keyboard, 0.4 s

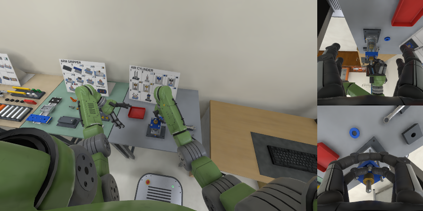R 22 691 390, 0 100 0, 67 0 -74, 0, tips 18 -6 129, 18 4 129, -18 11 131, -18 -13 131. L -216 639 378, 64 76 -10, 15 0 99, 126, tips 18 74 147, 18 -74 147, -18 -74 147, -18 74 147. Base. Camera 840, 0 81 59, 100 0 0

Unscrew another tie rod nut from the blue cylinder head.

R> a5 w5 q21
